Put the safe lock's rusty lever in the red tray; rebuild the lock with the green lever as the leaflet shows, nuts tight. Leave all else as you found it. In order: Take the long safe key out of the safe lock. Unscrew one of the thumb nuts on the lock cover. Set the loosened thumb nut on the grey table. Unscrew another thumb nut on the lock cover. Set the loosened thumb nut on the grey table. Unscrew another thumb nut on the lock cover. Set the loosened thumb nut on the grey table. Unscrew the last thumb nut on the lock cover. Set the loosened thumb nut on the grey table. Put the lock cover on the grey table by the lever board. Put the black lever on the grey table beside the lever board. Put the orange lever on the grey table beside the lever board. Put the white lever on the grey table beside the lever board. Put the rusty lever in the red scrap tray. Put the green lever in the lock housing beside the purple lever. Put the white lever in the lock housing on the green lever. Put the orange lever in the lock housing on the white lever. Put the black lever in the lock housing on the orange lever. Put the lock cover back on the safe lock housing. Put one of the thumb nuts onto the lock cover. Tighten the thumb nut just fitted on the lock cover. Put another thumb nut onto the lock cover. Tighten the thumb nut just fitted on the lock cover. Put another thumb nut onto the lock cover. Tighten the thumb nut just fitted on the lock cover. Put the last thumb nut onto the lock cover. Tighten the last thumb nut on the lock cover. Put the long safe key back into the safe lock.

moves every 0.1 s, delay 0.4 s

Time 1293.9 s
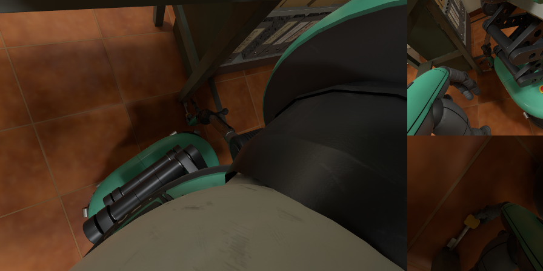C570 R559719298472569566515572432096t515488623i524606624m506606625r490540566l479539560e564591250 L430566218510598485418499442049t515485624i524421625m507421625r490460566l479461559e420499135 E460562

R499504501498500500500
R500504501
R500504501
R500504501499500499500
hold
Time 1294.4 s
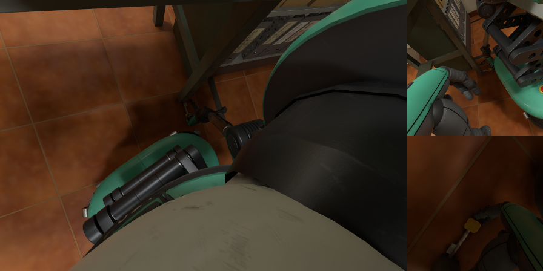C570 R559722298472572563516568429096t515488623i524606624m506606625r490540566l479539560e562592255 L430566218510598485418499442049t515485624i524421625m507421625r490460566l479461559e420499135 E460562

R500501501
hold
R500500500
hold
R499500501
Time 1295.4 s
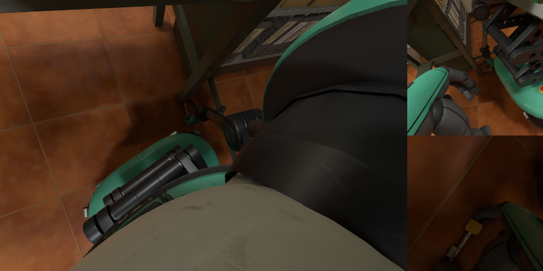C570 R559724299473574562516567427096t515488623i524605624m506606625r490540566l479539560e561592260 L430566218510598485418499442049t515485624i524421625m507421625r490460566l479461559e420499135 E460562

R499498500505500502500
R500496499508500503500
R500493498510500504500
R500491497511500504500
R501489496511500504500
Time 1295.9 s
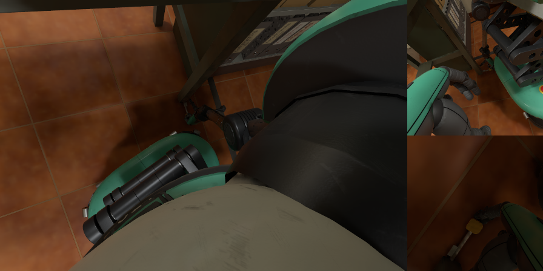C570 R559724299473572563516568429096t515488623i524606624m506606625r490540566l479539560e561592259 L430566218510598485418500442049t515485624i524421625m507421625r490460566l479461559e420499135 E460562

R502487496510500503500
R501486497508500503500
R500487498507500503500
R500487500506500502500
R500487501505500501500e507495484
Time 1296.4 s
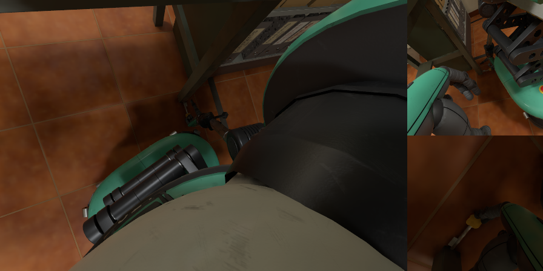C570 R559719298469558575511581442096t515488623i524606624m506607625r490540566l479539560e564591248 L430566218510598485418499442049t515485624i524421625m507421625r490460566l479461559e420499135 E460562

R499489503e509495488
R499491502502500501500e508496491
R499493501e507497494
R500495501e506498497
R499497502501500500500e504499499
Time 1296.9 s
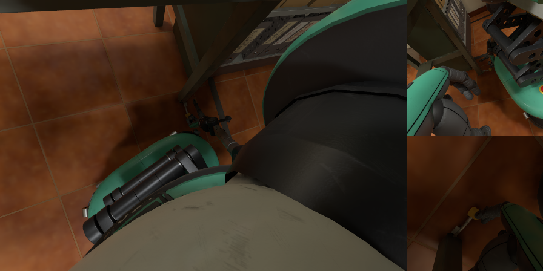C570 R559712298467550580508586449096t515488623i524606624m506606625r490540566l479539560e567589239 L430566218510598485418499442049t515485624i524421625m507421625r490460566l479461559e420499135 E460562

hold
R500500500
hold
hold
R499503499498499499500
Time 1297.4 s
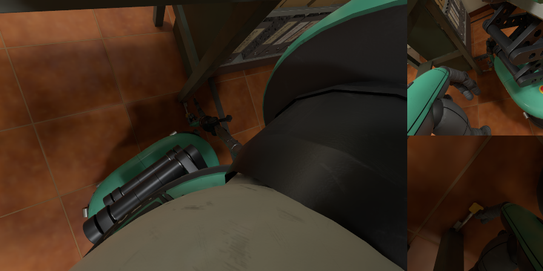C570 R559710298467549581508587451096t515488623i524606624m506606625r490540566l479539560e569588238 L430566218510598485418499442049t515485624i524421625m507421625r490460566l479461559e420499135 E460562

R499506499495499497500
R500508500494499496500
R500508500494499496500
R499508499494499495500e490504507
R499508499493500495500e488504507
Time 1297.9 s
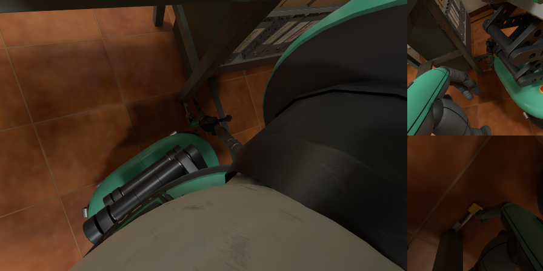C570 R559711298467552579510585448096t515488623i524606624m506606625r490540566l479539560e569588239 L430566218510598485418499442049t515485624i524421625m507421625r490460566l479461559e420499135 E460562

R499508499493500495500e488504508
R498509499493499495500e489504510
R498509498494499495500e491504511
R499507499494499496500
R500505500495500497500
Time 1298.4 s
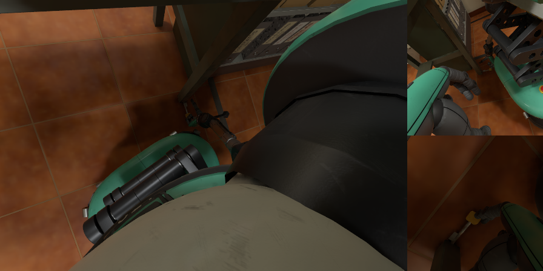C570 R559716298471563572517577439096t515488623i524606624m506606626r490540566l479539560e564590243 L430566218510598485418499442049t515485624i524421625m507421625r490460566l479461559e420499135 E460562

R500505500497500498500
R500504501
R500504501499500499500
R499504501
R500504501498500500500
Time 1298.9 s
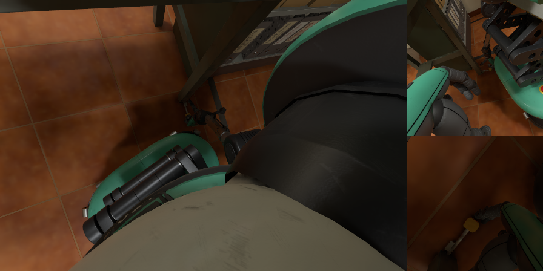C570 R558720297474571565523570433096t515488623i524606624m506606626r490540566l479539560e561592248 L430566218510598485418499442049t515485624i524421625m507421625r490460566l479461559e420499135 E460562

R501503501
R500503502499500499500
R499503501
R499502502499500500500
R500501502
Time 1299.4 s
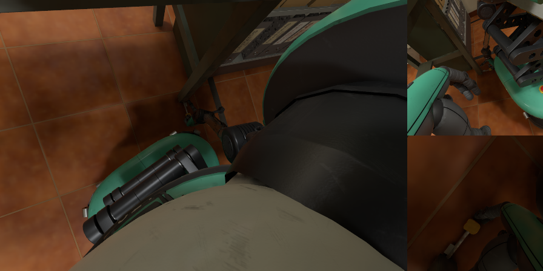C570 R558722297475573564523569431096t515488623i524606624m506606626r490540566l479539560e560592252 L430566218510598485418499442049t515485624i524421625m507421625r490460566l479461559e420499135 E460562

R500500502
R499500502
R499500502
R499500503
hold
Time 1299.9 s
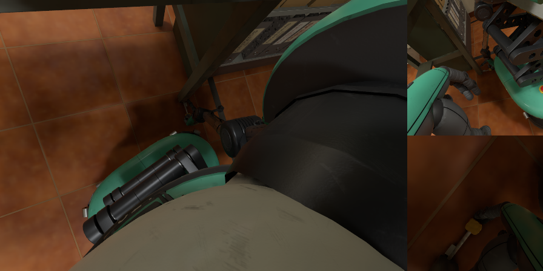C570 R558723298475574563524568430096t515488623i524606624m506606626r490540566l479539560e559593256 L430566218510598485418499442049t515485624i524421625m507421625r490460566l479461559e420499135 E460562

R500499503
R499499503i500499500
R499500503
Ri500498501m500498500
hold
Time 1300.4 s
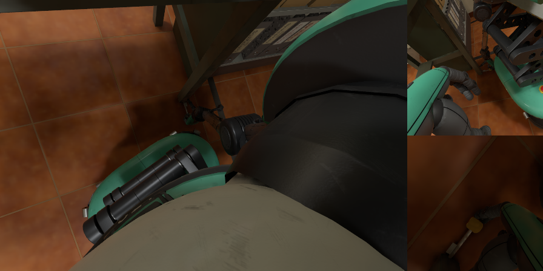C570 R558724299475574563524567430096t515488623i524607624m506607625r490540566l479539560e559593257 L430566218510598485418499442049t515485624i524421625m507421625r490460566l479461559e420498135 E460562

Ri500497501
Rm500497501
R499499502502500500500
R500498502i500497501
R500497502503500501500
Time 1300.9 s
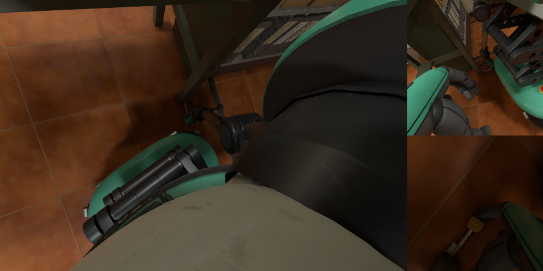C570 R558724299475574562524567430096t515488623i524607624m506608625r490540566l479539560e558593258 L430566218510598485418499442049t515485624i524421625m507421625r490460566l479461559e420499135 E460562

R500496502504500502500m500496501
R499495501505500502500i500496502
R499495501505500502500
R499494501506500502500m500495501
R499494501506500502500i499496501
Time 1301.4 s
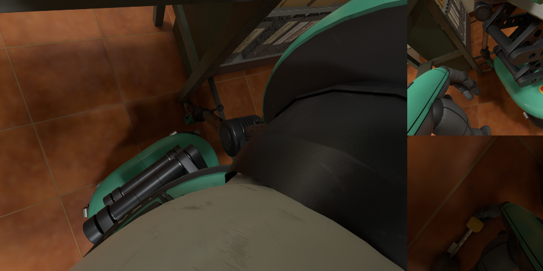C570 R558723299475572564523569432096t515488623i524607624m506608625r490540566l479539560e559592255 L430566218510598485418499442049t515485624i524421625m507421625r490460566l479461559e420498135 E460562

R498495502505500502500
R498496502504500501500
Rm501496500
hold
Ri500499500
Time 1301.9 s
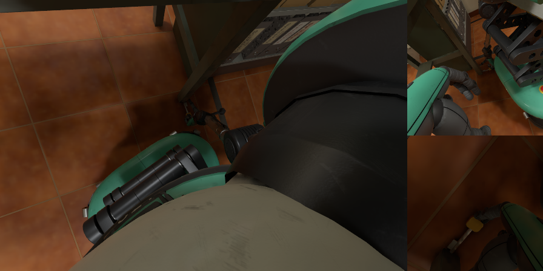C570 R558721298473567569521574437096t515488623i523604625m506606625r490540566l479539560e561592250 L430566218510598485418499442049t515485624i524421625m507421625r490460566l479461559e420498135 E460562

hold
R498498504502500501500i501500500m500498501
R498497504503500501500i500501500m500499501
R498496503504500501500
R498495502504500502500
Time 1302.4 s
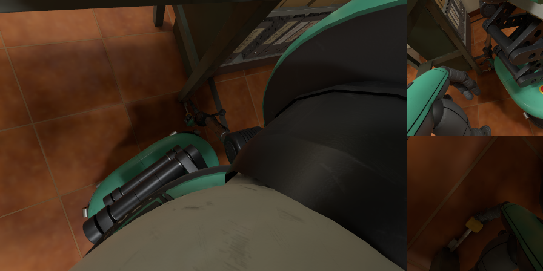C570 R558720298473566570521575437096t515488623i524604625m507605625r490540566l479539560e562592249 L430566218510598485418499442049t515485624i524421625m507421625r490460566l479461559e420498135 E460562

R499494502504500502500
R500493503505500501500
R499492503505500501500
R498491503505500502500
R498490503505500502500
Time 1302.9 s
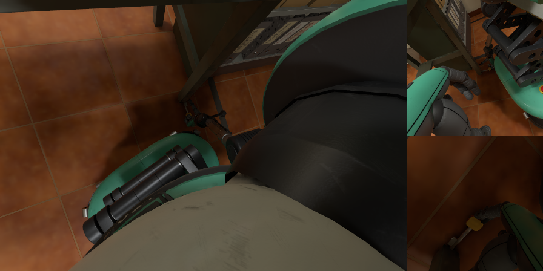C570 R558719298472563573520578440096t515488623i524606624m506607625r490540566l479539560e563591246 L430566218510598485418499442049t515485624i524421625m507421625r490460566l479461559e420499135 E460562

R498490503505499502500m500495501
R497491503505500502500
R497492504505500502500m500494501
R497492504
R498493505503500501500m500493501
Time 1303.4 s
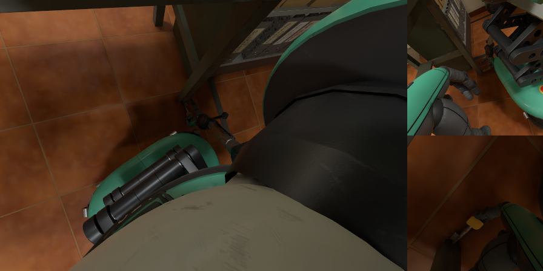C570 R558714298470558576518582445096t515488623i524606624m506608625r490540566l479539560e566589241 L430566218510598485418499442049t515485624i524421625m507421625r490460566l479461559e420499135 E460562

R498495505503500501500
Ri500501500
Rm500494501
hold
hold
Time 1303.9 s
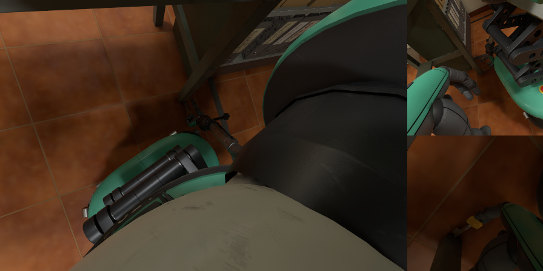C570 R558712298469554578517584448096t515488623i524605625m506607625r490540566l479539560e568588238 L430566218510598485418499442049t515485624i524421625m507421625r490460566l479461559e420499135 E460562

R497498505
R497497505503500500500t500502500i500499500
R497496505t500504501i500497501m500495501l500500499
R497495506503500501500t500513503i500493502m500490501r500500498l500500498
R497495506t500502501i500500499m500495501r499500500l501500500
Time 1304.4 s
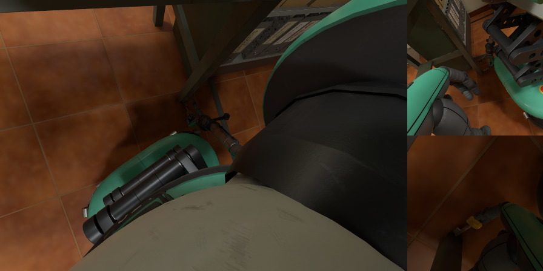C570 R558711298469554578517584448096t515488623i524604625m506606625r490540566l479539560e568588238 L430566218510598485418499442049t515485624i524421625m507421625r490460566l479461559e420499135 E460562

R497495506t500501500r500500501l500500501
R496495507503500501500t500499500i500505499m500497501r500500501l500500501
R496495507t500512502i501500500m500492501r500500499l500500499
R496496507t501530502i500490502m500483501r500500497l501500497
R496497507t502548496i499478503m500474499r500500497
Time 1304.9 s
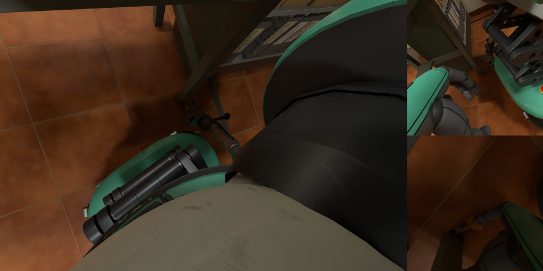C570 R558710299469553579517585449091t515494625i523598627m506603625r490540566l479539559e568588236 L430566218510598485418499442049t515485624i524421625m507421625r490460566l479461559e420499135 E460562

R497497507503500501500t503545490i498477501m500476497r500500497l501500497
R496497507t499473498i500506497m500511500r500500502l500500502
R498498503i501521495r500500502l500500502e505499502
Ri502525495l500500503e504499501
Ri501518495m500509500r500500502
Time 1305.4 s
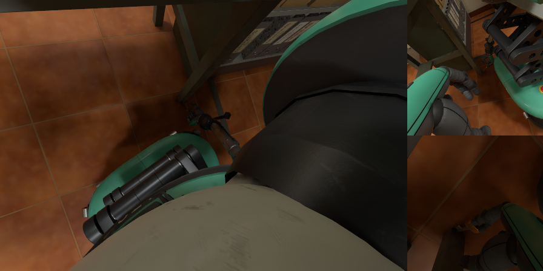C570 R558708300469552580517586451023t517540623i523579629m506578624r490540563l479539557e568587235 L430566218510598485418499442049t515485624i524421625m507421625r490460566l479461559e420499135 E460562

Ri500504499m501507501
Ri500496502m501507501
Ri500493503m501507501
Rm500507501
hold
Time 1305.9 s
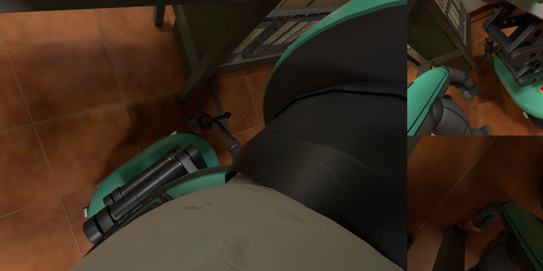C570 R558708300469552580517586451087t515497625i524605623m506594624r490540566l479539560e569587235 L430566218510598485418500442049t515485624i524421625m507421625r490460566l479461559e420499135 E460562

hold
hold
hold
Rm500500502
Rm500498502
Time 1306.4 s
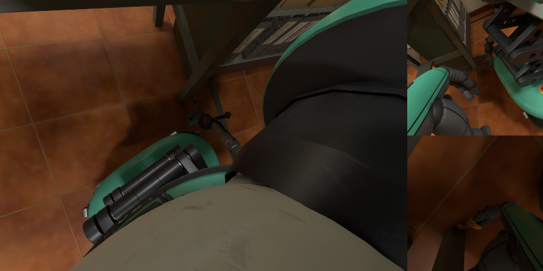C570 R558708300469552579517585450087t515497625i524598626m506601624r490540566l479539560e569587235 L430566218510598485418500442049t515485624i524421625m507421625r490460566l479461559e420499135 E460562

Rm500497502
Rm500496502
Rm501495502
hold
Rm501497501
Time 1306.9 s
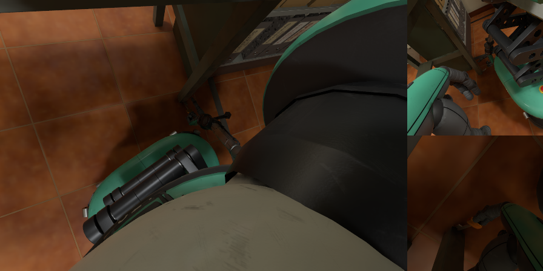C570 R558708300469553579517585450088t515497625i524598626m506602625r490540566l479539560e569587235 L430566218510598485418500442049t515485624i524421625m507421625r490460566l479461559e420499135 E460562

hold
hold
hold
Rm499504501
Rm499505500
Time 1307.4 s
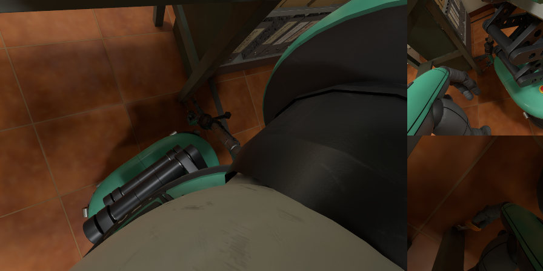C570 R558708300469552579517585450084t515497625i524598626m507594626r490540566l479539560e569587235 L430566218510598485418500442049t515485624i524421625m507421625r490460566l479461559e420499135 E460562

Rt500499500m500502500
R497500505t500505501i500497501m500499500r500501499l500500499
Rt501515501i499493501m500494500r500500497l500500497
Rt501524501i499488501m500491500
Rt501530498i499485501m500487499r500500497l501500497
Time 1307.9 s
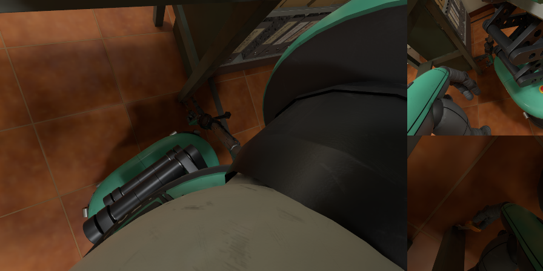C570 R558708300469552579517585451084t515496625i524598626m506594625r490540566l479539560e569587235 L430566218510598485418500442049t515485624i524421625m507421625r490460566l479461559e420499135 E460562

R498501502t501524496i499486499r500500497l501501498
Rt499483499i501505499m500508501r500500502l500500502
R499499501r500501504
R500499501t499488500i501499499m500500501l500500503
R499499503t500497499i500498499m500503501r500500502l500500502
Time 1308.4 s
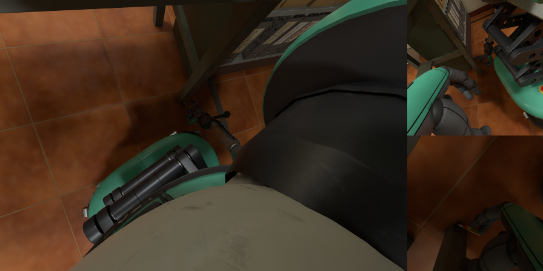C570 R557708301469551580516586452035t516529624i523581627m506578624r490540562l479540556e569588236 L430566218510598485418499442049t515485624i524421625m507421625r490460566l479461559e420499135 E460562

R498500504t501508499i500499500m500498500r499500500l500500501
Rt500497500i500502500m500505501
R499501502t500499500i500498500m501503501
R499501502t500498500m501504501
R499502503t500503500i500496500m500501501
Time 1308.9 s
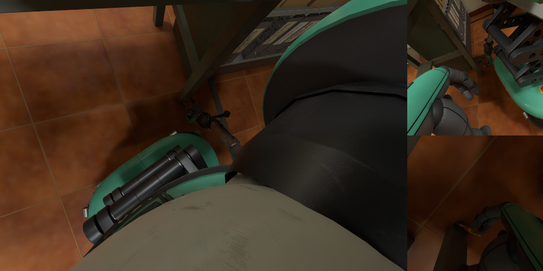C570 R557708302468551580516586452057t515511624i524585625m506581625r490540566l479539560e568588236 L430566218510598485418499442049t515485624i524421625m507421625r490460566l479461559e420499135 E460562

R499502503t500504500i500499500m500500501
Rt500512499i500496500m500498501r500500498l501500498
Rt500501500i500499500m500505502r501500500l501500500
Rm500508502
Rt500495500m500510502r500500501l500500501
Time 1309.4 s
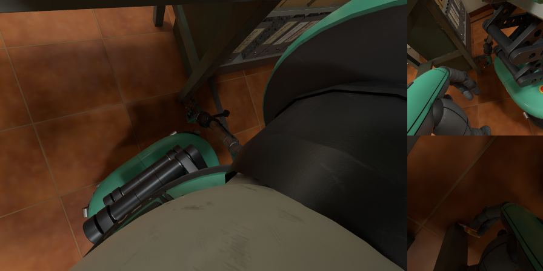C570 R556708303468551580516586452052t515512625i524582626m506576624r490540566l478539560e568588237 L430566218510598485418500442049t515485624i524421625m507421625r490460566l479461559e420499135 E460562

Rm500510502
R499501501m500511502
R499502501m500512502
Rm501513502
R499503502m501514503
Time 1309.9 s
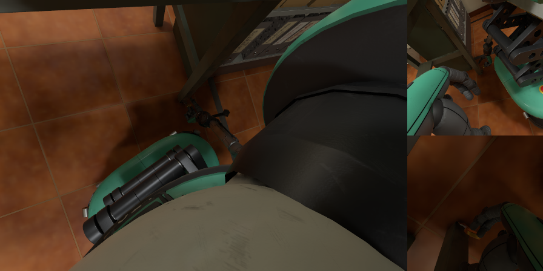C570 R556708303468551580516586452050t515513624i524581626m506576624r490540566l479539559e568588237 L430566218510598485418500442049t515485624i524421625m507421625r490460566l479461559e420499135 E460562

R499504503m501515503
Rm500516503
R498503504m500519504
R498504504m500521504
Rm501522505
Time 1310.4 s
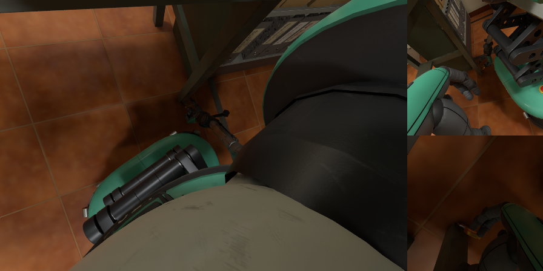C570 R556709303469551580516586452049t515513624i524581626m506574623r490540566l479539559e568588238 L430566218510598485418500442049t515485624i524421625m507421625r490460566l479461559e420499135 E460562

R498503505m501525505
R497503505m501527505
Rm501529505
Rm501531505
Rm500532504
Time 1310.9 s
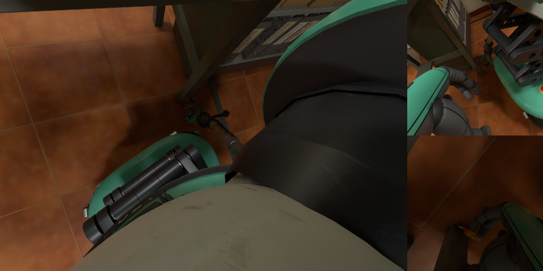C570 R557710303469551580516586451048t515513624i524581626m506573622r490540566l479539559e569588240 L430566218510598485418500442049t515485624i524421625m507421625r490460566l479461559e420499136 E460562

hold
R496503507t500502500i500498500m500531504
hold
R495504508i500499500m500511504
Rt500507500i500497500m500503503r500500499l500500499
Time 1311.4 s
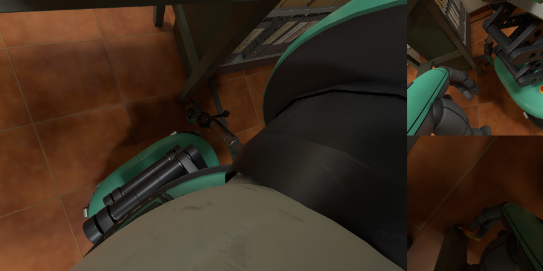C570 R557710302469552580517586451049t515513624i524581626m506573622r490540566l479539559e569588240 L430566218510598485418500442049t515485624i524421625m507421625r490460566l479461559e420499136 E460562

R495504508t501518498i499492499m500497502r500500497l500500498
R497503506t502530492i499485497m500490498l501500497
Rt502529491i499484497m500483495r500500497
R500500500t499489503i501502501m500504502r500500502l500500502
R500501500t498480506i501506502m500508504r500500502l500500502
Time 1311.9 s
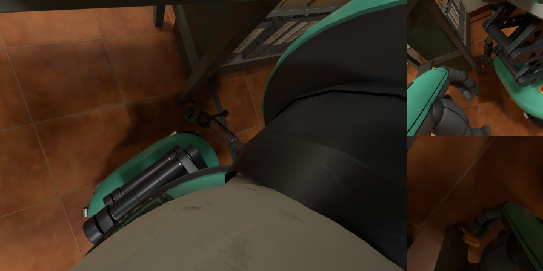C570 R556711304468551580516586452038t515522624i523576625m506574625r490540565l478539558e569589242 L430566218510598485418499442049t515485624i524421625m507421625r490460566l479461559e420498135 E460562

R500502501r500500502
Rr500500502l500500501
Rr500500501
hold
hold
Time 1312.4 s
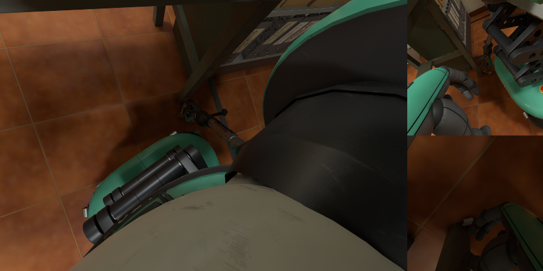C570 R556712304469550580516586452031t515525624i523570625m506570625r490540565l479539559e569589244 L430566218510598485418499442049t515485624i524421625m507421625r490460566l479461559e420499135 E460562

hold
R492500497499501500500t500497500i500503500m500503500
R486500494498501501500t500495500i500506500m500506500
R489500495e492501495
R496500498499500500500e502500501
R500500500e507499503
